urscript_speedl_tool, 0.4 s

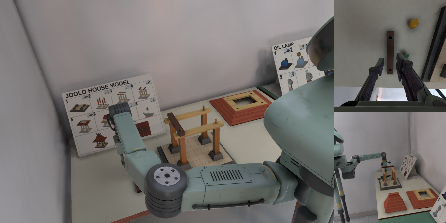R -205 698 735, 0 100 0, 94 0 34, 31. Base. Camera 768, -5 53 85, 99 10 0

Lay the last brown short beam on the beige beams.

speedl(in_tool([0.005, 0.001, 0.101, 0.00, 0.00, 0.00]), a=5)
rq_move(189)
set_base([0.000, 0.000, 0.000])
